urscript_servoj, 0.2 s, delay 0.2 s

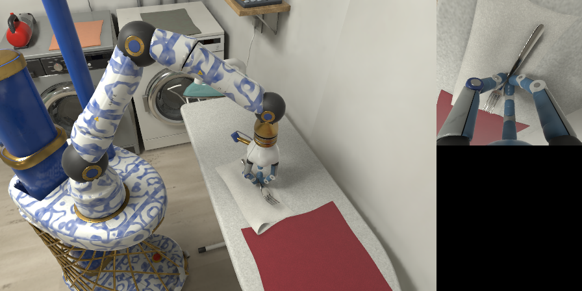R joints -63 30 -41 97 22 60 -38, 456 249 906, 1 -1 -100, 61 79 0, 3, tips 0 -14 147, 5 5 146, -7 5 145. Torso joints 450. Camera 620 -313 1578, -34 64 -69, 88 48 0
servoj([-1.1027, 0.5309, -0.7200, 1.7013, 0.3820, 1.0543, -0.6569])
rq_move(249)
set_thumb([0.000, -0.014, 0.147])
set_index([0.005, 0.005, 0.146])
set_middle([-0.007, 0.005, 0.145])
set_torso([0.450])

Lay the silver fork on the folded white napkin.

servoj([-1.0983, 0.5382, -0.7132, 1.7108, 0.3884, 1.0367, -0.6618])
rq_move(255)
set_thumb([0.000, -0.004, 0.142])
set_index([-0.004, -0.003, 0.140])
set_middle([0.002, -0.001, 0.140])
